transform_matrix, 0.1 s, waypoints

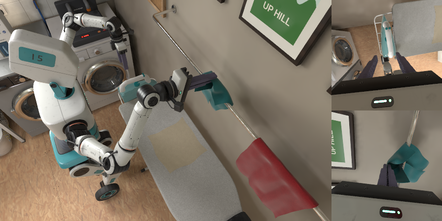R 600 -439 1469, 99 -1 -16, -16 0 -99, 3. L 427 138 1119, 0 -10 -99, 0 -99 10, 69. Camera 195 -838 2069, 26 49 -83, 88 -47 0
right matrix: -0.008 -0.160 0.987 0.600 -1.000 -0.001 -0.008 -0.439 0.003 -0.987 -0.160 1.469; gripper: 0.003
left matrix: 1.000 0.000 0.000 0.427 0.000 -0.995 -0.102 0.138 0.000 0.102 -0.995 1.119; gripper: 0.069

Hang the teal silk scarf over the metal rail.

right matrix: -0.003 -0.273 0.962 0.592 -1.000 -0.002 -0.003 -0.440 0.003 -0.962 -0.273 1.429
left matrix: 1.000 0.009 0.000 0.427 0.009 -0.995 -0.102 0.138 -0.001 0.102 -0.995 1.118
